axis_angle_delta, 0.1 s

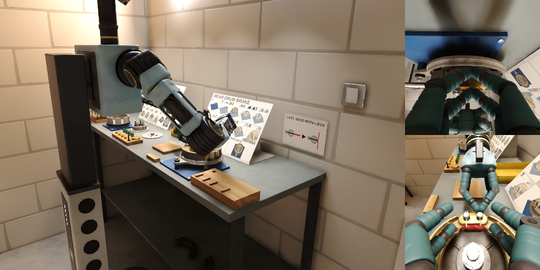R 417 -2 131, -4 90 -43, 100 4 0, 54, tips 19 -35 131, 19 35 131, -19 35 131, -19 -34 131. L 429 66 84, 3 -77 -64, 100 4 0, 0, tips 19 4 131, 19 -6 131, -19 -6 130, -19 5 131. Base. Camera -309 -1103 527, 54 79 -29, 82 -57 0

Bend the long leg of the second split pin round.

right position: 0.1 -0.2 -0.1; thumb: 0.0 0.1 0.0; index: 0.0 0.0 0.0; middle: 0.0 0.0 0.0; ring: 0.0 0.0 0.0
left position: 0.0 0.0 -0.3; rotation: 0.96 0.29 -0.03 0.3; gripper: 0.0; thumb: 0.0 -1.1 -0.5; index: 0.0 1.8 -0.9; middle: 0.0 1.5 -0.8; ring: 0.0 -1.6 -0.8
base: 0.0 0.0 0.0
